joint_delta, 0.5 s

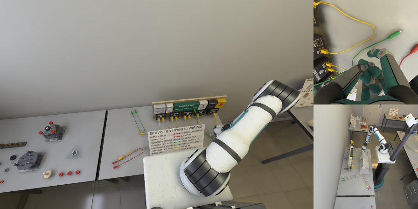R joints 58 62 108 -101 -16 -89, 363 -360 903, 29 5 -96, -66 73 -16, 27, tips 0 33 87, 19 -6 147, -5 -10 125, -12 16 146, 18 6 101. Torso joints 937. Base. Camera 14 173 1875, 59 -9 -80, -14 -99 0

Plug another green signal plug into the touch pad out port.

R435505506661658789504t500495513i500500500m492492485r500500500l502501489 B500500500
